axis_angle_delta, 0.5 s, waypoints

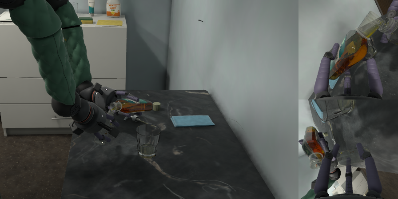R 530 81 81, 45 59 -67, -5 -74 -68, 51. L 616 146 123, 72 -69 1, -67 -70 -27, 55. Camera 535 -913 648, 11 90 -42, 99 -10 5

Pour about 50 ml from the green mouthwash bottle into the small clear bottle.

right position: 0.0 0.0 0.0; gripper: 4.2
left position: 0.0 0.1 0.2; rotation: 0.78 -0.62 0.00 0.8; gripper: 4.5
